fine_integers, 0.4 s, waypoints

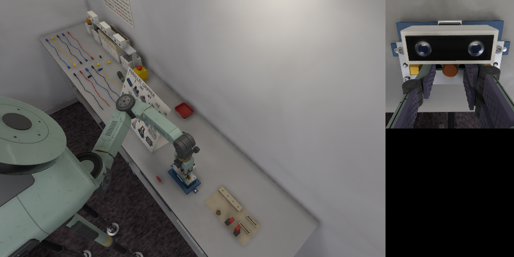R 558 -195 92, 0 1 -100, -13 -99 0, 34. Base. Camera 215 -531 1094, 45 39 -81, 68 -73 3
55754,-19503,9233,-31296,2080,42,3355,0,0,0

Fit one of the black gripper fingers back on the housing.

55694,-20189,14957,-31264,2624,23,3359,-1,17,0
